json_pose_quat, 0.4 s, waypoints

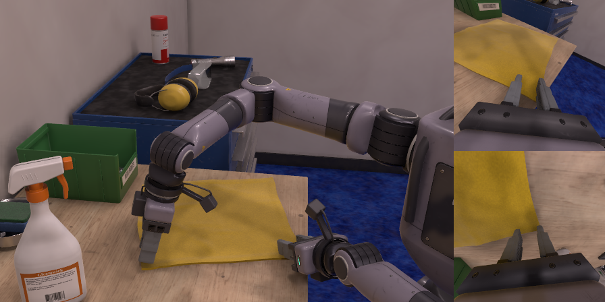R 464 -469 31, 23 -12 -97, 51 86 1, 32. L 228 -321 26, -19 -88 -43, -97 22 -2, 32. Camera 828 255 629, -54 -72 -44, -80 60 1
{"right": {"position": [0.464, -0.469, 0.031], "rotation": [0.127, 0.262, 0.956, -0.027], "gripper": 0.032}, "left": {"position": [0.228, -0.321, 0.026], "rotation": [0.413, 0.524, -0.664, 0.338], "gripper": 0.032}}

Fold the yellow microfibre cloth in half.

{"right": {"position": [0.464, -0.468, 0.022], "rotation": [0.128, 0.262, 0.956, -0.027]}, "left": {"position": [0.229, -0.321, 0.017]}}
